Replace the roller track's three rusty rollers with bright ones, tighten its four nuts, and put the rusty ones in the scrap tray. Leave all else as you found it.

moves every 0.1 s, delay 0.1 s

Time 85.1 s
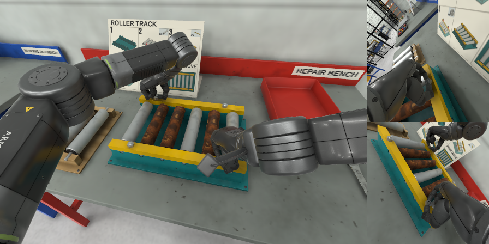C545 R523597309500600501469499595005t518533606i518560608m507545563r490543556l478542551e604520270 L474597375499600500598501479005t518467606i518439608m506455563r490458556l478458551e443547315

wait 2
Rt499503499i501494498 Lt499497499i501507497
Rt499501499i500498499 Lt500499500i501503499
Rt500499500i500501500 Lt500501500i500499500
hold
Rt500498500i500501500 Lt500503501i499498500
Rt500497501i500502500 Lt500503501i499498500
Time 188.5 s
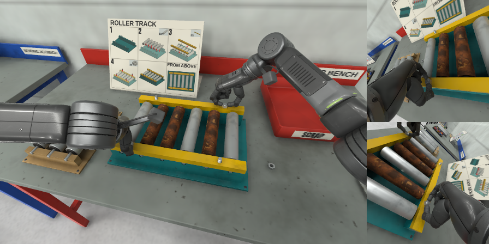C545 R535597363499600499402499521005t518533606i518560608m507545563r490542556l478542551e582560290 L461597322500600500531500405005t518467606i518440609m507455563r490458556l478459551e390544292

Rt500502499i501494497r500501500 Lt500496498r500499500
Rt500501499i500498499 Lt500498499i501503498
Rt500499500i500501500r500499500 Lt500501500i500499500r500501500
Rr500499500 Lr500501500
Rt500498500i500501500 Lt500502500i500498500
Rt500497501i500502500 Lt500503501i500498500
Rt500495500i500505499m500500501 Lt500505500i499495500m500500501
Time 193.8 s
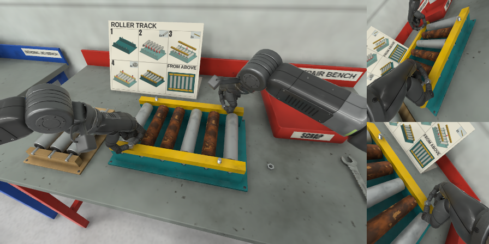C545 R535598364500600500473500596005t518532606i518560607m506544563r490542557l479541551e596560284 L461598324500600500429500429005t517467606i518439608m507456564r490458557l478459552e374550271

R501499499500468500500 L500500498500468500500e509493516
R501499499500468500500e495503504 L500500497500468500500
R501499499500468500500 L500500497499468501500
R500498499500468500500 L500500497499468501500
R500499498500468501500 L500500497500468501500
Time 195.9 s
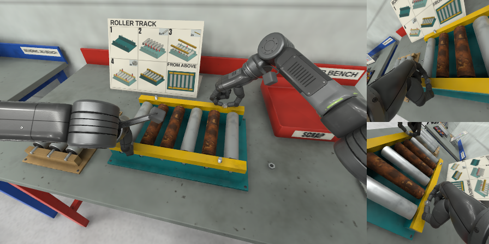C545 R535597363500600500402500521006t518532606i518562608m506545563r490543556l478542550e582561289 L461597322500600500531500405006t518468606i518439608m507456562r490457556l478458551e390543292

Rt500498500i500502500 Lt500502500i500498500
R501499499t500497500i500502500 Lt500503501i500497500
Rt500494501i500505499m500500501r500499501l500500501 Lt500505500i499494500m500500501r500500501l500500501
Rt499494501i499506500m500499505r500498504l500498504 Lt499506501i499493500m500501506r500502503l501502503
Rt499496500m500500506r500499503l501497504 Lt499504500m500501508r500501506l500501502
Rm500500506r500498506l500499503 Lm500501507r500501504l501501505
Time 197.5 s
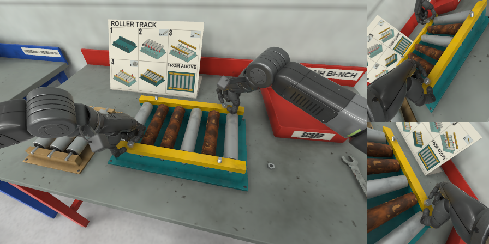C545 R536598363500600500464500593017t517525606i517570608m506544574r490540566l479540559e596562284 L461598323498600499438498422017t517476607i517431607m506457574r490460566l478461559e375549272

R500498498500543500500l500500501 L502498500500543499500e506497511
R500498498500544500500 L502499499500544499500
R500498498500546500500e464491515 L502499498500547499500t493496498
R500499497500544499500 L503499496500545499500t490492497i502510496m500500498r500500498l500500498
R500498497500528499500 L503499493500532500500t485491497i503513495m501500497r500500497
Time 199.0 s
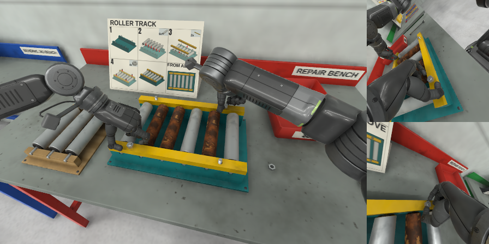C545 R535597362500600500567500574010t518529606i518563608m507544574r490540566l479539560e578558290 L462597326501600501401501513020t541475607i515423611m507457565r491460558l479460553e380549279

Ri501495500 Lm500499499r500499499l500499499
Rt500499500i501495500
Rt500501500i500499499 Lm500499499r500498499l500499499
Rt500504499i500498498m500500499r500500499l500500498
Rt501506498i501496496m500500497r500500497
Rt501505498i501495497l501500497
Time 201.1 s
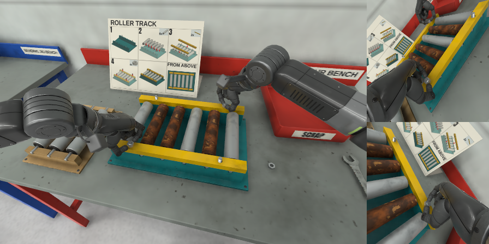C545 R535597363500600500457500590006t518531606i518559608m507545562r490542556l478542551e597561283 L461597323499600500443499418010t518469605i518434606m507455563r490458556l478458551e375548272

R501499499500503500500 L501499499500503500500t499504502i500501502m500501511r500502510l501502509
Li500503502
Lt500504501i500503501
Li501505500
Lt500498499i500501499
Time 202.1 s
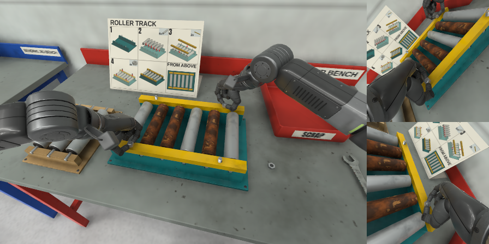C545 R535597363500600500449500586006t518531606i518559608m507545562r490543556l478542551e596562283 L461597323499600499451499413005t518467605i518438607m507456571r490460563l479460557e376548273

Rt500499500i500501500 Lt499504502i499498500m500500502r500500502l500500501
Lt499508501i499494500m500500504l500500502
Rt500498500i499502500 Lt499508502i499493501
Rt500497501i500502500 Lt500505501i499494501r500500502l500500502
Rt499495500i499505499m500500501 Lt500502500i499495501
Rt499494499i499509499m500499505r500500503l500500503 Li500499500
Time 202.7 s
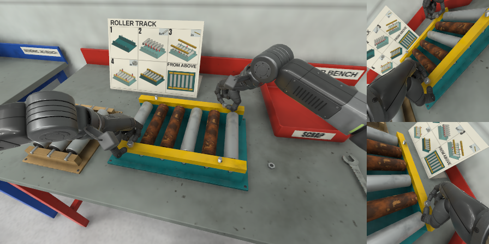C545 R535597364500600500449500586010t518528607i518561609m507545562r490543556l478542551e596562283 L461597323499600499451499413016t517475607i517431608m507456574r490460565l479461559e376548273

Rt499497499m500499506r500499504l500499504
Ri500504500m500500506r500498507l501498506
Rm500500506r500499504
R501498498m500499505r500500503l500500502 L501497500
R502497498r500500502l500500502 L501496501501500500500
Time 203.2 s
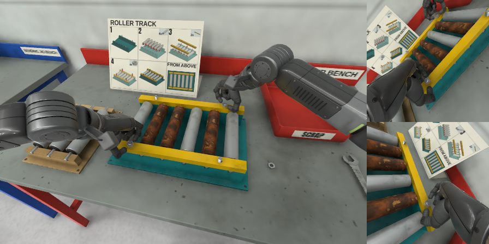C545 R535597364500600500449500586019t517524606i517570608m507544570r490541563l479540557e596562283 L461597323499600499451499413017t517475607i517430608m507456574r490460566l479461559e375548273

hold
R502498499m500500501
Rr500499501l500499501
hold
Rr500499501
hold
R500499499501501500500 L501498499500501500500
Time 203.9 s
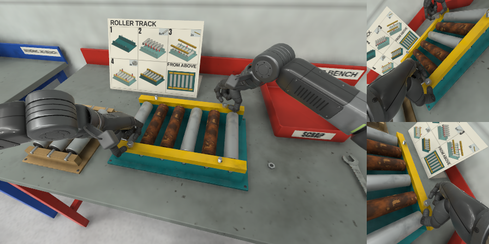C545 R536596363500600500449500586018t517524606i517570608m507543574r490540566l478539560e597562283 L461597323499600500451500413017t517475607i517430608m507456574r490460566l479461559e376548273

R500499498501511500500 L501498499500514500500
R501500498500525500500 L501499499500531500500
R501499497500534500500 L501499499500541500500
R500498498500536500500 L501499500500543500500
R500498498500536500500 L502499500500544500500e506497511
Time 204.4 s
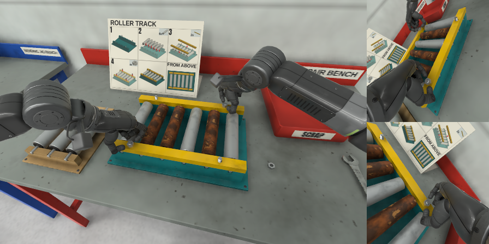C545 R535597363500600500484500599018t517524606i517570608m507543574r490540566l478539560e596561284 L461597324499600500418499443017t517475607i517430608m507456574r490460566l479461559e374549271

R500499498500536500500 L502499500501544500500
R500499498500536500500 L502498500501545500500
R501500498500535500500e475495512 L502500499500544500500
R501499498500524500500 L502499499500530499500e514499520
R501498499500510500500 L502498499500513499500
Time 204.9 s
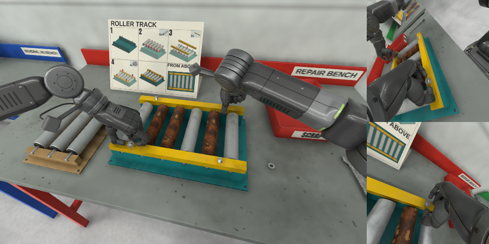C545 R535597363499600500540500592018t517524606i517570608m507543574r490540566l478539560e586559289 L462597325499600501401499510017t517475607i517430608m507456574r490460566l479461559e380549280

L501497498
L500499498500500501500
Rt501501500i500498500 Lt500498500i500502500
Rt501505500i500495500 Lt501495500i501505500
Ri500495500 L501499499i501505500
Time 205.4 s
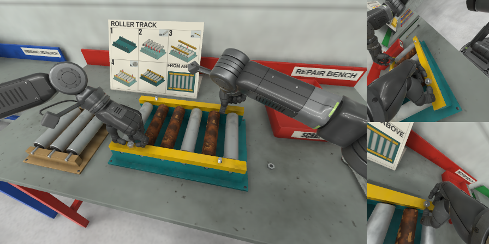C545 R535597363499600500548500588017t517524606i517569608m507543574r490540566l478539560e584558289 L462597325500600501402500521016t517474607i517431608m507456574r490460566l479461559e381549282

Ri500495500 Lt500497500i500505500
Rt500502500i501495500 Li500505500
Ri501495500 Lt500499500i501505500
Rt500502500i501495500 Lt500498500i501505500
Rt500503500i500495500 Lt500497500i500501500
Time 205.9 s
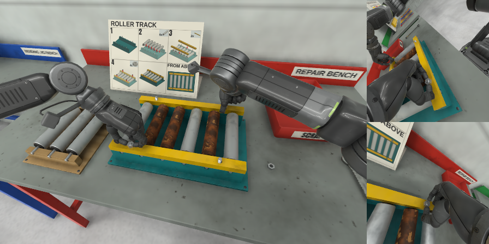C545 R535597363499600500548500588008t518529606i518561608m507543574r490540566l478539560e584558289 L462597325500600501402499521007t518470607i518439608m507456574r490460566l479461559e381549282

Rt500502500i500500499 Lt500496500
Ri500498498m500500499l501500499 Lt500500499i500503499
Rt500504498i501496497m500500497r500500497l501500498 Lt500498498i501506498m500500498r500500498l500500499
Rt500505497i501494497l501500497 Lt501496497i502508496m500500497r500500497l500500497
Rm500500497r500500497 L500499499500499500500m500500497l501500497
R501499499500491500500m500500497r500500497l501500497 L500499499500490500500t500494497i501508496m500500497r500500497
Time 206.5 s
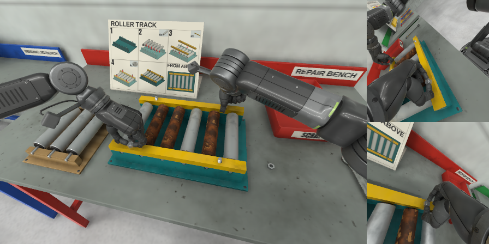C545 R535597363499600500548500588005t518532606i518559607m507543571r490540563l479539557e584558289 L462597325500600501402499521005t518468606i519440608m507456572r490460564l479461557e381549282

R501499500500480500500m500500497r500500497 L500499498500477500500t500494498m500500497r500500497l501499498
R501499500500473500500m500500497r500500497l500500498 L499499498500470500500m500500497l500500498
R501500500501471500500m500500497r500500497l500500498 L500499499500468500500m500500497r500500497l500500498
R501500500501471500500 L500499499500468500500
R501500500500471500500m500500497r500501498l500501498 L499499498501468500500m500500497r500499497l500500498
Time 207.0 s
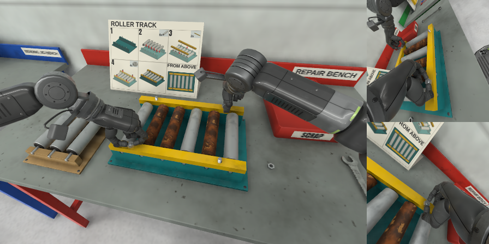C545 R535597363500600500511500599005t518532606i518560608m507543566r490540559l479539554e591560286 L461597325499600500403499477005t517468606i518440608m507456567r490460560l479460554e377549276

R501500500500471500500 L499499498501467500500
R501500500500472501500 L499500498500468500500
R501500499500472501500m500501499r499501499l500501499e508502497 L499500498500468500500m500499498r499499499l500499499
R501500499500471500500 L500500498500468500500e502495504
R500499499500471500500 L500500498500468500500
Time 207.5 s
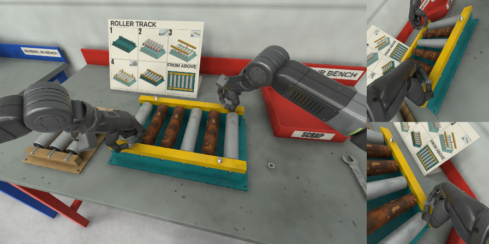C545 R535597363500600500461500592005t518533606i518560608m507544564r490541557l479540552e597561283 L461597324499600500431500427005t517468606i518440608m507456564r490458557l479460552e374549271

R500499499500471500500t499502498m500501499r500502499l500501499 L500500498500468500500r500499499l500499499
R500499499500471501500 L500500498500468500500
R500500499500471501500 L500500498500467501500
R500500499500471500500 L500500498500467501500
R500500499501471500500 L500500498500468501500e522490529
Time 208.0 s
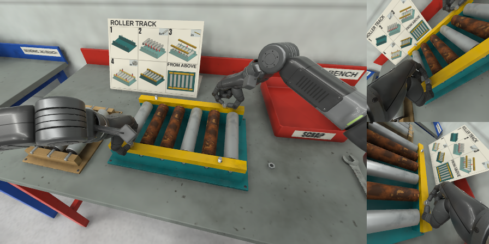C545 R535597364499600500420500560005t518533605i518561608m507545563r490543556l478542551e594563285 L461597323499600500482500402005t517468606i518440608m507455563r490458556l478458551e379546278

R500500499501471500500 L500500498500468500500
R500500498500472500500 L501500498499469500500
R501500498500481500500 L501500498499478500500
R501500498500492500500 L501500498500490501500
hold
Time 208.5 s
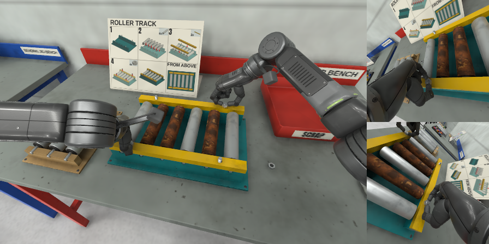C545 R535596363499600500402499521005t517533605i518561608m507545563r490543556l478542551e582561289 L461596322500600500530500405005t517468606i518440608m507455563r490458556l478458551e390542291

hold
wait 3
R501499499500500500500
hold
hold
hold
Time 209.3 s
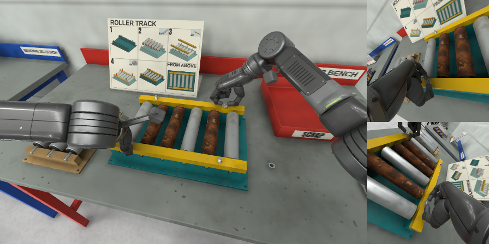C545 R535596364499600500402499520005t518533605i518561608m507545563r490543556l478542551e581561290 L461596322499600500531501405005t517468606i518440608m507455563r490458556l478458551e391542292

Rt500501500i501495498 Lt501496498i501506497
Ri500498500 Lt500499499i500502499
Rt500499500i500501500 Lt500501500i500499500
Rt500498500i500502500 L501500499t500502500i500499500
Rt500497500i500502500 Lt500503501i500498500
Rt500497500i500502500 Lt500503501i500498500
Rt499494500i499506499m500499502r500499502l500499501 Lt499506500i499493500m500501502r500501502l500501501
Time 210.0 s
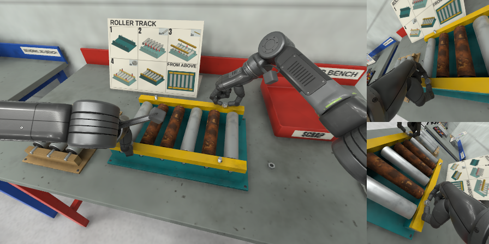C545 R535597364499600500402499521009t518531606i518563608m507545563r490543556l478542551e581561290 L461597322499600500531500405008t517470607i518438608m507455563r490458556l478458551e391542292

R500498498t499495501i499506500m500499506r500498504l500499504 Lt500506500i499493499m500501506r500501504l501502503
Ri499504500m500498507r500499503l501498506 Lt500503499m500502507l501502505
Rm500499507r500499506 Lm500500506r500501506
R501499499500505500500t500499500m499500505l500500502 L500499499500504500500m499500505
R502499499500521499500m499501504r500499505l500500502 L500499499499521500500r500501505l500500502
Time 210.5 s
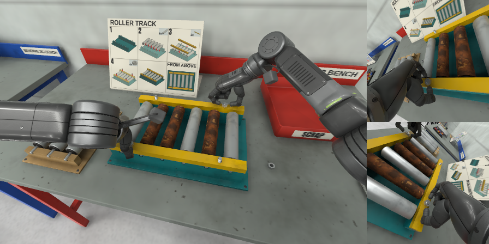C545 R535596364499600500402499521016t517525607i517569608m507543570r490541561l479539556e582561290 L461597322499600500530500405017t517476606i517431607m507457570r490459561l479461556e391542292

R503499498500538499500r500500502 L501499499499538500500m500500502r500500502
R502499496500545500500m500500501r500500502l501499502 L501499499500546500500r500500502l500500502
R501499496500547501500 L500499500501547500500l500500502
R500499498500546501500l500500501e515493493 L500499501501547499500m500500501
R500499499500546501500 L501499501500546499500
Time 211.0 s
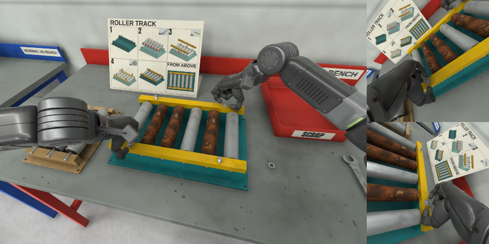C545 R535597363501600500432501574018t517524606i517569608m506544574r490540566l479539559e595563284 L461597322498600499470499405017t517476606i517431607m506457574r490460566l479461559e378547277

R501499499500545501500 L502498501500545499500e493501488
R501499498500545500500 L502497501500545499500
R501498498500545500500 L502497500501544499500
R500499498500544500500 L502498499500544499500
R500500498500545500500e468493514 L502499499500545500500
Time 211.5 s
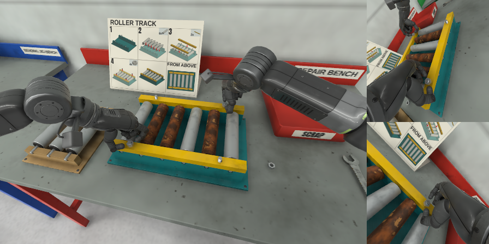C545 R535596363500600500506500600018t517524606i517569608m506544574r490540566l478539559e593559285 L461597324499600500410499456017t517476606i517431607m506457574r490460566l479461559e375549272

R500499498500547500500 L502499500500547500500
R500498498500539499500 L502498499500538500500
R500499497499520499500 L502499499500520499500
hold
L501498498
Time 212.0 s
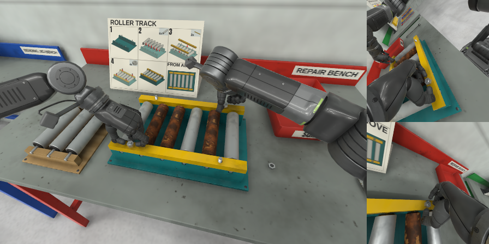C545 R535597363500600501567499575018t517524606i517569608m506544574r490540566l478539559e578557291 L462597324500600501402500521017t517476606i517431607m506457574r490460566l479461559e381549281

hold
Rt501505500i501495500 Lt501495500i501505500
hold
Ri501495500 Lt500496500i500505500
R501499499t500502500i500495500 Li500505500
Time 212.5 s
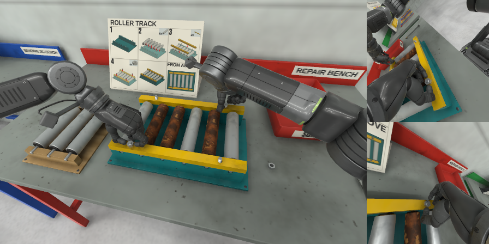C545 R535597363500600500567500574012t517528606i518566608m506544574r490540566l478539559e578557291 L462597324500600501402500521012t518472606i518434607m506457574r490460566l479461559e381549282

Ri500495500 Lt500499500
Rt500502500i501495500 Lt500498500i501505500
Rt500503500i501495500 Lt500497500i500502500
Rt500499500i500499500 Lt500496500i500499500
Rt500502499i500498498r500500499 Lt500501500i500501499
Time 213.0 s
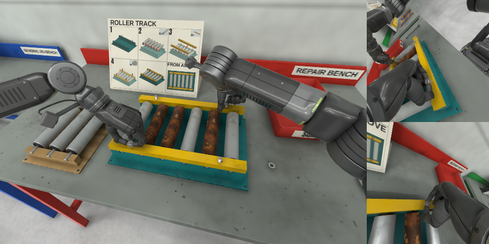C545 R535597363500600500567500574006t518530607i519559609m506543574r490540566l478539559e578557291 L462597324500600501402500521006t517469606i518439608m506457574r490460566l479461559e381549282

Rt500504498i500495497m500500497r500500497l501500498 Lt501499499i501504498m500500499r500500499l500500499
Rt501506497i501494496 Lt500496498i501507497m500500497r500500497l500500497
Ri501494497m500500497r500500497l501501497 Lt500495497i501507497l501500497
R501499499500493500500m500500497r500500497 L500499499500493501500t500495498i501507497m500500497r500500497
R501499500500481500500m500500497r500500497l500500498 L500499499500481501500m500500497r500500497l501499498
R501499500500472501500m500500497r500500497l500500498 L499499499500472500500m500500497r500500497l500500498e488497482
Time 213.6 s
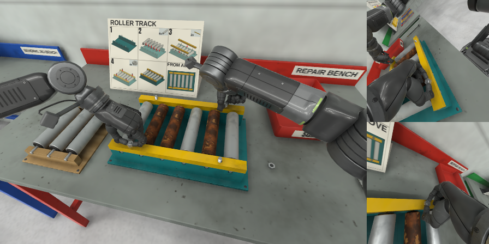C545 R535597363500600500564500577005t518532606i518559608m506544570r490540562l479540556e579558291 L462597324500600501402499518005t518468606i518440608m506457571r490460563l479461556e381549281

R501499500500468501500 L499499499501468500500m500500497r500500497l500500498
R501499500500467500500m500500497r500501497l500501498e525501490 L499499499501467500500m500500497r500500497l500500498
R501499500501468500500 L499500499500467500500
R501499500501468500500t499504498m500500497r500501498l500501498 L499500498500468499500m500500497r500499498l500499498
R501499500500468501500 L499499498500468500500
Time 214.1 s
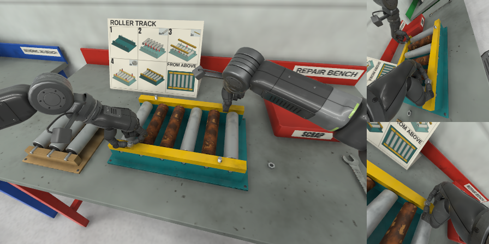C545 R535596363500600500515500599005t518532606i518560608m506544565r490541558l479541553e591559286 L461597324499600501407499464005t518467606i518439608m506457566r490460559l479460553e375548273

R501499500500468500500 L500499498500468500500
R501499500500468500500m500501499r499501499l500501499 L500499498500468500500m500499498r499499499l500499499
R501499500500468500500 L500499498500468500500
R501499500500468501500 L500500498500468500500
R501499499500468501500e497502501 L500500498500468500500m500499500r500499499e511492517
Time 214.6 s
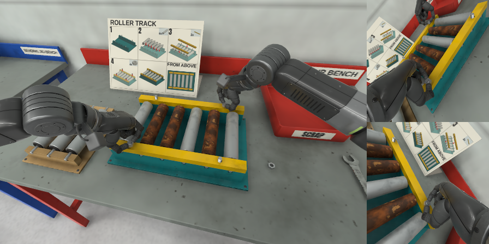C545 R535596363500600500458500591005t518532606i518560608m506544563r490542556l478542551e597561283 L461597323499600500442500419005t518467606i518439608m506456563r490458557l478459551e375548272

R501499499500468500500 L500500498500467500500
R501499499501468500500 L500499498500467500500
R501500499500468500500 L501499498500468500500
R501500499500467500500 L501499498500468501500
R501499499500467500500 L501499498500468500500e527489529
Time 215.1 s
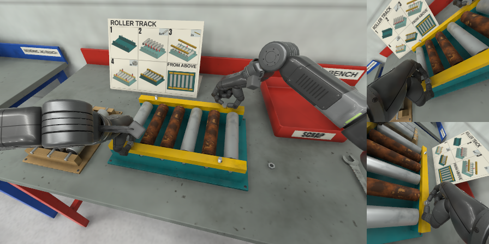C545 R535596364499600500415499553005t518532606i518560608m506545563r490542556l478542551e591563286 L461597322500600500496500400005t518467606i518440608m506455563r490458556l478458551e382545283

R501499498500475500500 L501499498500475500500
R501499498500487500500 L501499499500487500500
R502500498
hold
hold
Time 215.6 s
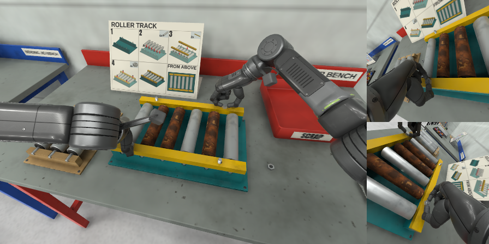C545 R535597364499600500402499520005t518533606i518560608m506545563r490542556l478542551e581561290 L461598323500600500531500405005t517468606i518440608m506455563r490458556l478458551e391543292

hold
Rt500501499i501496498 Lt500498499i500504499
Rt500499500i500499500 Lt501500500i500501500
Ri500501500 Lt500501500i500499500
Rt500498500i500501500 Lt500502500i500498500
Rt500497500i500502499 Lt500503500i500497500
Rt500497500i500502499 L500499499t500503500i500497500
Rt499493501i499508499m500499504r500500502l501498502 Lt499507501i499493499m500501504r500500503l500500502
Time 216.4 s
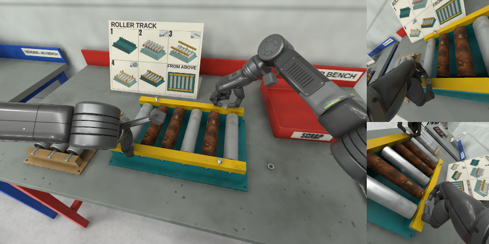C545 R535598364499600500402499520010t518530606i518564608m506545563r490542556l478542551e581561290 L461598323500600500530500405010t518470606i518437608m506455563r490458556l478458551e391543292

Rt499495500i499508499m500498507r500498506l500499503 Lt499505500m500500506r500501504l500501503
Ri499505500m500499507l501498505 Li499496500m500500506r500503504l501502506
Ri500500501m500500506r500500503l500499504 Lm500500506r500501505
R501499499500511500500i500499500m500501504r500500502l500500503 L501499499500510500500m500501505r500500504l500500503
R501499499500529500500i500499500m500501503r500500502l500500502 L501499499499529500500r500499503l500500502
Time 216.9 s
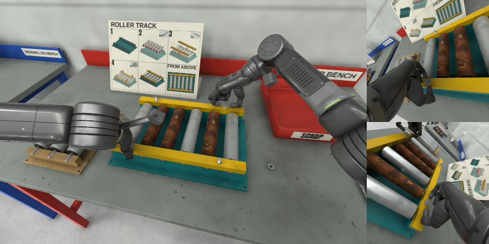C545 R535598364499600500402499522018t517524606i517570608m506543572r490541562l478540556e581561290 L461598323500600500529500404018t517476606i517431608m506456571r490460563l479460557e390543292

R502499497500543500500r500499503l500500502 L501499499500543500500r500500502l500500502
R501497496501547500500m500500501r500500502e534500486 L500499499501547500500m500500501r500500502
R500498497500546500500r500500502e521499491 L500499500501546500500l500501501
R500499498500546501500l501499501e509502496 L501498501500547500500
R501499499500546501500 L502498501500546500500
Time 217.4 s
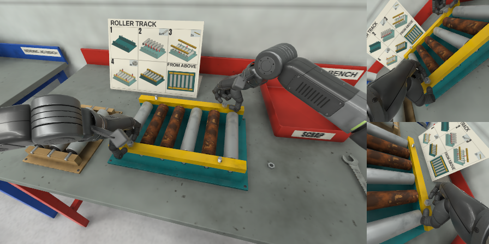C545 R535596363500600500444500583018t517524606i517570608m506544574r490540566l478540559e596562284 L460597323498600500456499410018t517476606i517431608m506456574r490459566l478461559e377547276

R502499498500544501500 L502498501500544499500
R501498498500543500500 L502498500500543499500e500499500
R500499498500543500500 L502498500500543499500
R499498498500544500500 L502498500500544499500
R500500498499546500500e467491516 L501500500500545500500
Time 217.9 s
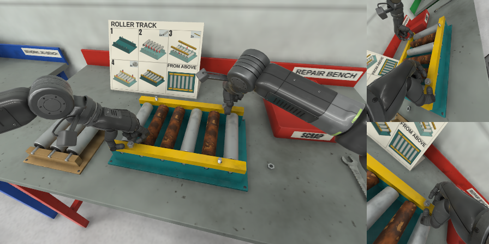C545 R535597363499600500512500599018t517524606i517570608m506544574r490540566l479539560e592561286 L461597324499600500408499461018t517476606i517430608m506456574r490459566l478461560e375549273

R500499499500547500500 L502499499500547500500e517497527
R500499499500533499500 L502499498500533499500
L502498498500515499500
hold
L501498499
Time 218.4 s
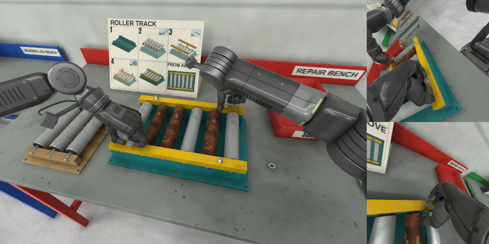C545 R535597363500600501567499574018t517524606i517570608m506544574r490540566l479539560e578558291 L462597324500600500402500522018t517476606i517431608m506456574r490459566l478461560e381548281

Rt500501500i500498500 Lt500498500i500502500
Rt501505500i501495500 Lt501495500i501505500
Ri501495500 Li501505500
Ri500495500 Li501505500
Ri500495500 Lt500498500i500505500
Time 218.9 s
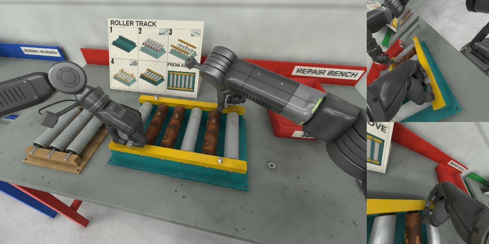C545 R535597363500600500567500575011t518528606i518565608m506544574r490540566l479539560e578558291 L462597324500600500402500522011t517472606i518435608m506456574r490459566l478461560e381548282

Rt500501500i501495500 Li500505500
Rt500502500i501495500 Lt500498500i500503500
Rt500503500i501495500 Lt500497500i500500499
Rt499500500i500499499 Lt500496500
Rt500502499i500498498m500500499r500500499l500500499
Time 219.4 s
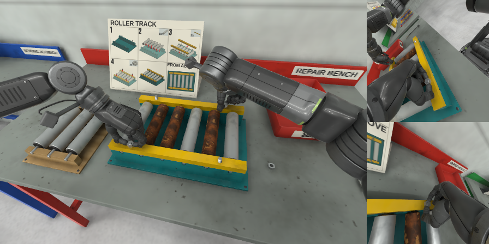C545 R535597363500600500567500575006t518530607i519559609m506544574r490540566l479539560e578558291 L462597324500600500402500522006t517468607i518438608m506456574r490459566l478461560e381548282

R501499498t500505498i500495497m500500497r500500497l500500497 Lt500500499i500504499
Rt501506497i501494497 Lt500498498i501507498m500500497r500500498l501499498
Rm500500497r500500497l501500497 L501499498501499500500t501496497i502508497r500500497
R501499500500490500500t500506497i501493497m500500497r500500497 L500499499501489500500i501507497m500500497r500500497l501500497
R501499500500477500500m500500497l501501498 L499499499500477501500t501494498i501507497m500500497r500500497l500500498
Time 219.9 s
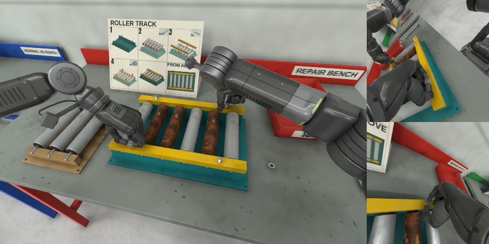C545 R535597363500600500566500575005t518532606i518560608m506544571r490540563l479539556e578558291 L462597324500600501402500521005t517468606i518439608m507456572r490459564l479460558e381548282

R502499500500470500500m500500497r500500497l500500498 L499498499500470500500m500500497r500500497l500500498
R502499500500468500500 L500498499500467500500t500495498m500500497r500500497l500500498
R502499500500468501500m500500497r500501497l500500498 L499499499500467500500m500500497r500500497l501499498
R501499500500467501500e523502490 L500499499500467500500
R501499500500467500500m500500497r500501498l500501498 L499499499500468500500m500500497r500499497l500499498
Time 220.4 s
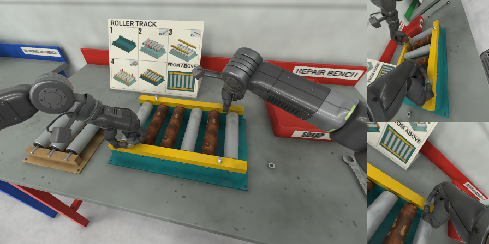C545 R535597363500600500518500598005t518532606i518560608m506544566r490540558l479539553e589560287 L461597324499600500406499466005t518467606i518439608m507456567r490459559l479460554e376549274

R501499500501467500500 L499499498501468500500e496497493
R501499500501468501500 L499499498501468500500
R502499500500468501500m500501499r500501499l500501499 L500499498500468500500m500499498r500499499l500499498
R501499500500468500500 L500499498500468500500
R501499500500468500500 L500499497500468500500
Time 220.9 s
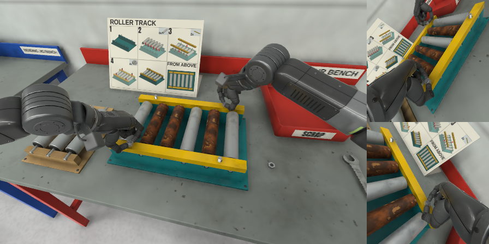C545 R535596363500600500460500592005t518532606i518560608m506544563r490541557l478541551e597561283 L461596323499600500440500420005t518467606i518439608m507455563r490458557l478459551e374547271

R501500500500468500500r500502499l500501500 L500499497500467500500r499499499
R502500500500468501500 L500499497500468500500
R502500500500468501500 L500499498500468500500
R502500499501468500500 L501499498499468500500e523488529
R501500499501467500500 L501500498499468500500
